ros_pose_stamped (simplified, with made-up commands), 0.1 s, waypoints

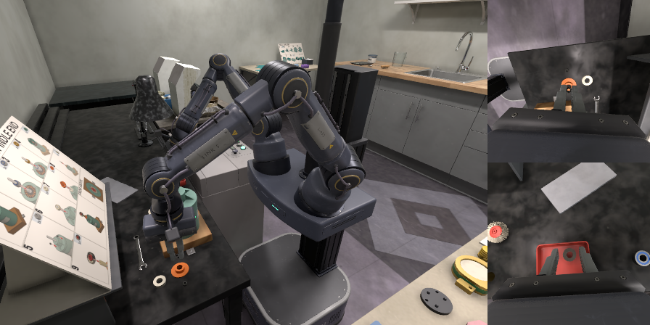R 474 -337 813, 54 0 -84, 0 -100 0, 40. L 551 164 864, -1 0 -100, 98 -21 -1, 9. Base. Camera 609 622 1366, -41 -77 -49, -88 48 0
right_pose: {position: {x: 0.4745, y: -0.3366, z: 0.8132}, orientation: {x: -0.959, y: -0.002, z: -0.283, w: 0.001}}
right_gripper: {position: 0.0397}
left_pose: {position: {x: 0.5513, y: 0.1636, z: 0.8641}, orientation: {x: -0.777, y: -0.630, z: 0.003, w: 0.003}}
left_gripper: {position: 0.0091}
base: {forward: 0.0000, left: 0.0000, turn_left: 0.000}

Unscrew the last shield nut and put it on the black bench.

right_pose: {position: {x: 0.4746, y: -0.3367, z: 0.8128}, orientation: {x: -0.959, y: -0.004, z: -0.285, w: 0.000}}
left_pose: {position: {x: 0.5591, y: 0.1824, z: 0.8395}, orientation: {x: -0.821, y: -0.570, z: 0.002, w: 0.000}}
left_gripper: {position: 0.0002}
base: {forward: -0.0004, left: -0.0006, turn_left: 0.000}
